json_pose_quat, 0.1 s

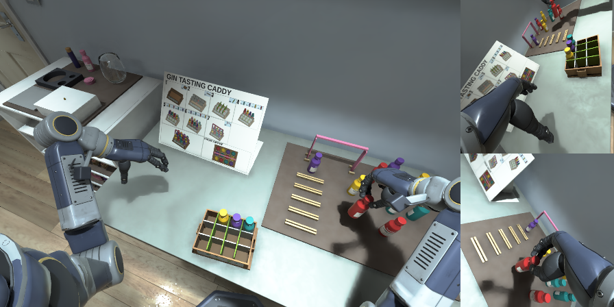R 418 -324 193, 0 1 -100, 97 24 0, 15, tips 15 31 125, 24 61 126, 7 62 125, -10 41 58, -21 40 52. L 428 299 183, 0 0 -100, -50 87 0, 96, tips 15 12 123, 21 -106 124, 4 -106 125, -13 -107 122, -28 -104 102. Base. Camera 109 9 711, 63 8 -78, 12 -99 0
{"right": {"position": [0.418, -0.324, 0.193], "rotation": [0.001, -0.618, -0.786, -0.002], "gripper": 0.015, "thumb": [0.015, 0.031, 0.125], "index": [0.024, 0.061, 0.126], "middle": [0.007, 0.062, 0.125], "ring": [-0.010, 0.041, 0.058], "little": [-0.021, 0.040, 0.052]}, "left": {"position": [0.428, 0.299, 0.183], "rotation": [0.001, 0.258, -0.966, 0.000], "gripper": 0.096, "thumb": [0.015, 0.012, 0.123], "index": [0.021, -0.106, 0.124], "middle": [0.004, -0.106, 0.125], "ring": [-0.013, -0.107, 0.122], "little": [-0.028, -0.104, 0.102]}, "base": [0.000, 0.000, 0.000]}

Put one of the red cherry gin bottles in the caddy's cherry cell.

{"right": {"position": [0.416, -0.312, 0.223], "rotation": [0.002, -0.611, -0.792, -0.002], "gripper": 0.001, "thumb": [0.016, 0.041, 0.122], "index": [0.023, 0.055, 0.124], "middle": [0.006, 0.057, 0.123], "ring": [-0.010, 0.041, 0.057], "little": [-0.021, 0.041, 0.051]}}
